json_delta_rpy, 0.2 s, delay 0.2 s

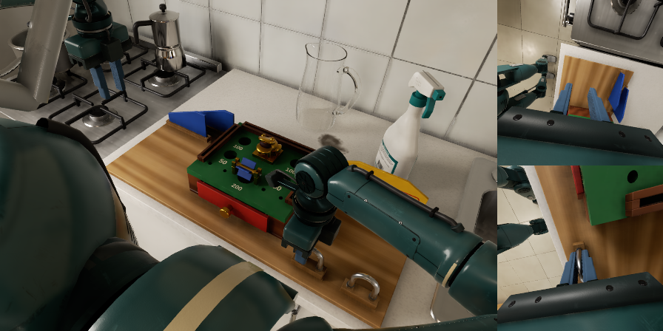R 374 -173 958, 0 0 -100, 100 0 0, 10. L 404 314 1118, 0 0 -100, 100 0 0, 31. Base. Camera 18 -277 1515, 61 39 -69, 55 -83 2

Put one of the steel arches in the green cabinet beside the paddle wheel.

{"right": {"position": {"x": 0.4, "y": 1.4, "z": 19.1}, "grip": 0.00}}
